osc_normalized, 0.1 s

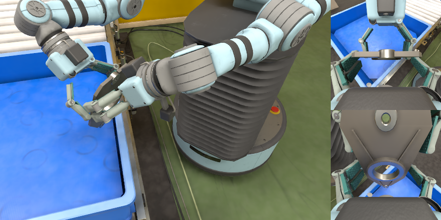R 525 -188 615, 0 71 -70, 100 0 0, 112. L 526 -165 650, 0 -80 -60, -100 0 0, 120. Camera 799 131 1011, -59 -34 -73, -51 86 1

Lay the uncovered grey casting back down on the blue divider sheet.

[-0.004, -0.032, 0.005, 0.000, 0.000, 0.000, -0.40, -0.001, 0.029, 0.010, 0.000, 0.000, 0.000, -1.00]
